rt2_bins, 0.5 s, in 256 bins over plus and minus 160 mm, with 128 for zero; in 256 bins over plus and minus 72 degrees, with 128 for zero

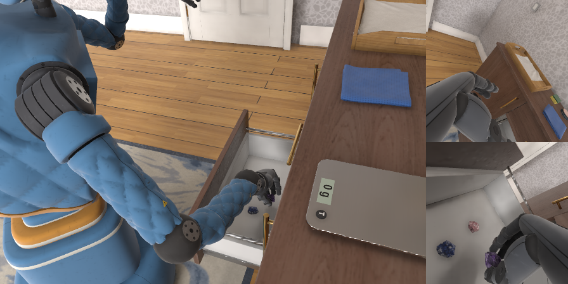R 608 -224 88, 30 -14 -94, 58 81 6, 23, tips 15 21 124, 25 61 125, 6 61 125, -13 54 121. L 552 190 607, 33 -88 -35, -84 -44 31, 96, tips 17 13 122, 29 -106 123, 6 -107 125, -18 -107 121. Camera 238 -830 950, 24 71 -66, 91 -40 -9

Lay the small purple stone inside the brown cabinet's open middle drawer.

0 130 126 76 128 128 128 233 128 127 128 128 128 128 128 128 128 128 128 128 128 128 128 128 128 128 0 128 128 128 128 128 128 128 128 128 128 128 128
